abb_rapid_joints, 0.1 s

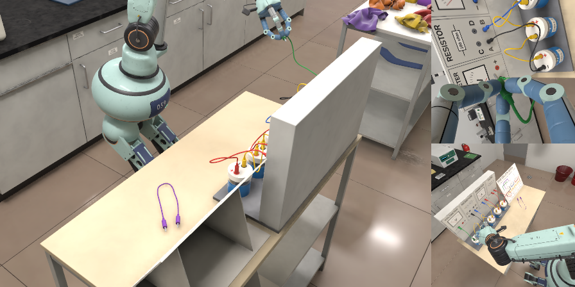R joints -22 -3 108 -65 46 -55, 524 44 352, 70 -38 -61, -16 75 -65, 9, tips 0 -11 144, 12 5 144, -12 6 145. Torso joints 205. Base. Camera 994 -1332 984, -36 70 -61, 88 48 2
MoveAbsJ [-22.5,-3.0,108.2,-64.8,46.1,-55.4], vmax, fine, tool0;
g_MoveTo 8.6;
Set_thumb [0.0,-11.3,144.0];
Set_index [11.6,4.6,144.2];
Set_middle [-11.6,6.3,144.9];
Set_torso [205.0];
Set_base [0.0,0.0,0.0];

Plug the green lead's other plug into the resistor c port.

MoveAbsJ [-20.7,-4.1,110.0,-69.5,42.7,-60.5], vmax, fine, tool0;
g_MoveTo 0.5;
Set_thumb [0.0,-10.3,143.1];
Set_index [3.5,3.5,140.3];
Set_middle [-2.6,4.3,139.9];
